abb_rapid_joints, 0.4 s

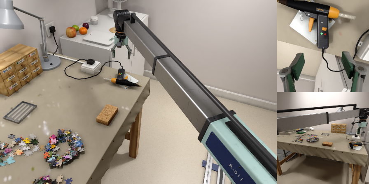R joints 44 94 294 298 0 -94 -153, 802 -731 137, 0 0 -100, 95 33 0, 74. Torso joints 555. Camera 356 267 764, 24 -74 -63, -93 -36 6
MoveAbsJ [44.2,94.4,293.7,297.8,0.1,-94.3,-153.3], vmax, fine, tool0;
g_MoveTo 74.4;
Set_torso [555.0];

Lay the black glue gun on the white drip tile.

Stop;
